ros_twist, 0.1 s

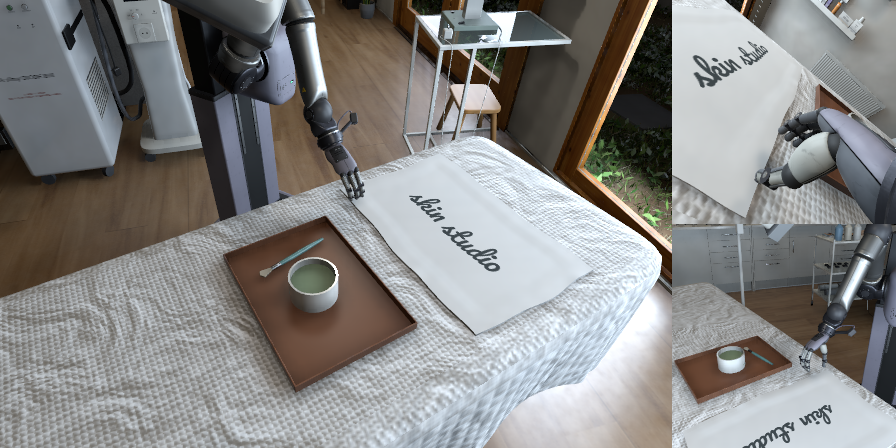R 486 -230 49, 18 14 -97, 79 -60 6, 53, tips 13 7 105, 18 72 106, 4 72 106, -11 73 102. Camera 905 -1013 727, -38 64 -67, 86 51 0

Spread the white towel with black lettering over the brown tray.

twist: {linear: {x: -0.003, y: 0.013, z: 0.001}, angular: {x: 0.03, y: 0.01, z: -0.02}}
gripper: {position: 0.054}
thumb: {thumb_x: 0.000, thumb_y: 0.000, thumb_z: 0.000}
index: {index_x: 0.000, index_y: 0.000, index_z: 0.000}
middle: {middle_x: 0.000, middle_y: 0.000, middle_z: 0.000}
ring: {ring_x: 0.000, ring_y: 0.000, ring_z: 0.000}
